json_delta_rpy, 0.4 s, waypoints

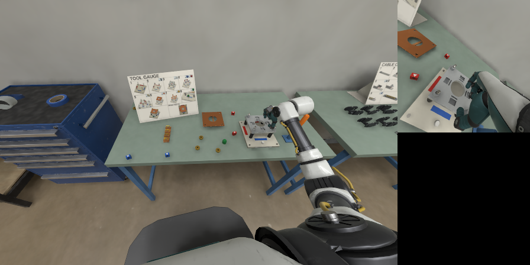R 514 -504 982, 2 0 -100, 98 -17 2, 32, tips 16 14 108, 16 80 109, 6 43 74, -10 40 66, -21 39 60. Base. Head -12 48. Camera 73 -22 1502, 65 -14 -75, -21 -98 0

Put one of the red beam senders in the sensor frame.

{"arm": {"position": {"x": -0.2, "y": -0.1, "z": 8.7}, "rotation": {"roll": 0.2, "pitch": 0.5, "yaw": 0.0}, "thumb": {"thumb_x": 0.0, "thumb_y": 0.0, "thumb_z": 1.0}, "index": {"index_x": 0.0, "index_y": 1.0, "index_z": 2.0}, "middle": {"middle_x": 0.0, "middle_y": 0.0, "middle_z": 0.1}, "ring": {"ring_x": 0.0, "ring_y": 0.0, "ring_z": 0.1}, "little": {"little_x": 0.4, "little_y": 0.3, "little_z": 0.3}}}
